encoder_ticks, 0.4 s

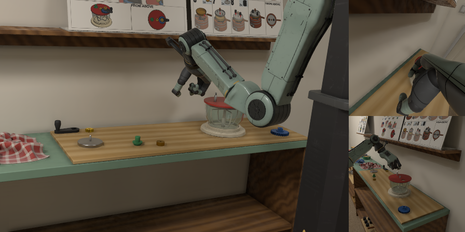R joints -17 10 112 -33 -95 85, 623 58 968, 37 19 -91, 34 -94 -6, 33, tips 21 20 135, 21 91 134, 8 52 89, -13 48 80. Torso joints 711. Camera -775 794 1303, 86 -43 -25, -43 -90 7
1852,2159,3318,1673,966,3020,33,21,20,135,21,91,134,8,52,89,-13,48,80,711

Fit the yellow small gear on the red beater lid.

1757,2167,3242,1689,1065,2993,24,22,26,128,22,86,130,8,52,89,-13,48,79,711
